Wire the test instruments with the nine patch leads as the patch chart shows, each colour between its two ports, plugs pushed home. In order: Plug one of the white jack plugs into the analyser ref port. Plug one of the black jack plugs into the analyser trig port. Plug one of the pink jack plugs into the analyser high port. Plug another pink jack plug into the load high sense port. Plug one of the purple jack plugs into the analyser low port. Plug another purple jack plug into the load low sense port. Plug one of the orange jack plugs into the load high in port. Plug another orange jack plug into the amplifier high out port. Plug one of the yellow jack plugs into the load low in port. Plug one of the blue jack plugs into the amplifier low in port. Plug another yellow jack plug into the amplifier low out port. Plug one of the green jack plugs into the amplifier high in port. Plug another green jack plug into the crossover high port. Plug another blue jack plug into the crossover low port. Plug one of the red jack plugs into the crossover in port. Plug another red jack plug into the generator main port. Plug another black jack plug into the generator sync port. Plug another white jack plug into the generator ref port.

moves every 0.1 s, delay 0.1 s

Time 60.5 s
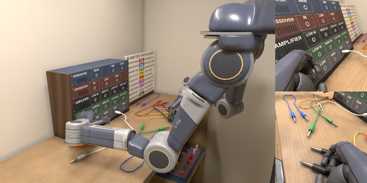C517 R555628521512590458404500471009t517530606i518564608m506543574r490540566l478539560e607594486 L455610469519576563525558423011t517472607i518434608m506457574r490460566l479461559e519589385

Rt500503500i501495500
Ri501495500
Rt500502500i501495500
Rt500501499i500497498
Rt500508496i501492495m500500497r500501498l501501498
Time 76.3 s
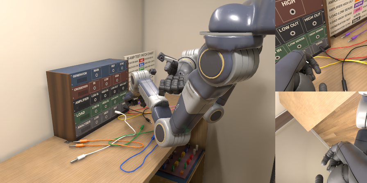C517 R519535394464459416469590469012t517528607i517566608m506544575r490540566l479539560e580593475 L503601511532590530569500428011t517472607i518434608m506457574r490460566l479461559e528585407

hold
hold
B501497496
B502490485
B504479471
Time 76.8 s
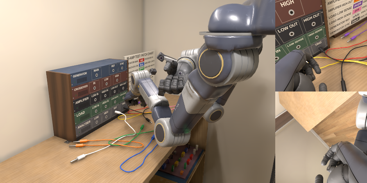C517 R518536395463459417469590470012t517528607i517566608m506544575r490540566l479539560e581593476 L504601512533590530568500427011t517472607i518434608m506457574r490460566l479461559e528585407

B505468456
B506460444
B507455436
B508452433
B507451432
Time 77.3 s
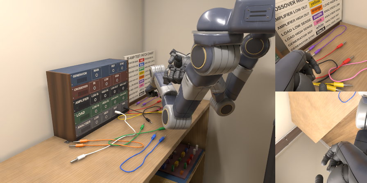C517 R525536426449459424464590475012t517528607i517566608m506544575r490540566l479539560e601593494 L531601543537590524554500416011t517472607i518434608m506457574r490460566l479461559e537585436

B507454435
B506459442
B505467453
B504476466
B503487481
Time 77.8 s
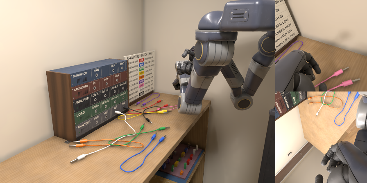C517 R544535466433458439459590485012t517528607i517566608m506544575r490540566l479539560e631593512 L578601578541590514532500405011t517472607i518434608m506457574r490460566l479461559e556585471

hold
hold
hold
hold
hold
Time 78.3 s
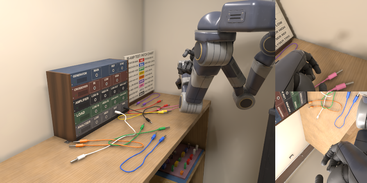C517 R544536467431459440459590486012t517528607i517566608m506544575r490540566l479539560e635593514 L581601579542590513531500405011t517472607i518434608m506457574r490460566l479461559e559585475

hold
hold
hold
L504508500
L510518502500501500500
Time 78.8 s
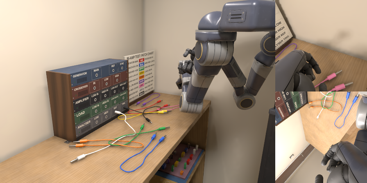C517 R545536468431459440459590486012t517528607i517566608m506544575r490540566l479539560e636593514 L581601580542590513531500405011t517472607i518434608m506457574r490460566l479461559e559585475

L515527503
L518532504500501500500
L518534504501501500500
L516532504501501500500
L511526503
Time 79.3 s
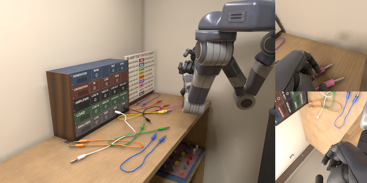C517 R545536468431459440459590486012t517528607i517566608m506544575r490540566l479539560e636593514 L590618582542590512528500404011t517472607i518434608m506457574r490460566l479461559e561586474

L507519501
L503514500
L500511499
L500506498
L500501499m500500501
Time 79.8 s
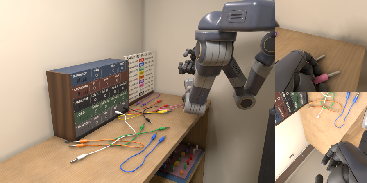C517 R545536468431459440459590486012t517528607i517566608m506544575r490540566l479539560e636593514 L593628583542590513528500404011t517472607i518434607m506457574r490460566l479461559e563586474

hold
Lt500496500i500504500
Lt500495500i500505500
hold
Li501505500
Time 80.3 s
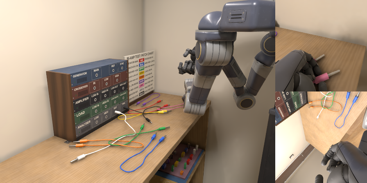C517 R545536468431459440459590486012t517528607i517566608m506544575r490540566l479539560e636593514 L592628583542590512528500404006t518468606i518438608m506457574r490460566l479461559e563586474

Li501505500
Lt500498500i501505500
Lt500497497i501505497m500500499r500500499l500500499
Lt501490494i502510493m500500497r500500497l500500498
Lt501487492i502512491l501500497
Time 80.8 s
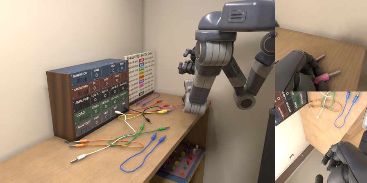C517 R545536468431459440459590486012t517528607i517566608m506544575r490540566l479539560e636593514 L592628583542590512528500404002t518467606i519442607m506457574r490460566l479461559e563586474

Lt501492496i501507496m500500497r500500497
Lt501493498i500507498m500500497r500500497l501499497
Lm500500497r500500497
Lm500500497r500500497l500500498
R502500500 L500498499i501507496m500500497r500500497l500500498
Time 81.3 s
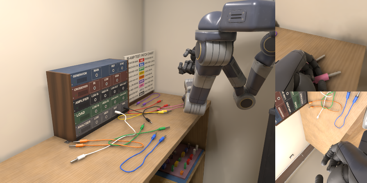C517 R545536468431459440459590486012t517528607i517566608m506544575r490540566l479539560e636593514 L592628583542590513528500404001t518466606i519442608m506457569r490460561l479460555e563586474

R510500504 L500489499
R519500510 L499476499m500500497r500499498l500499498
R529499515501499499500 L497462498500497498500
R536499519501498499500 L495453497499493497500
R539500521501498499500 L496449497499489495500t501492496i501508496m500499498r499499499l500499499
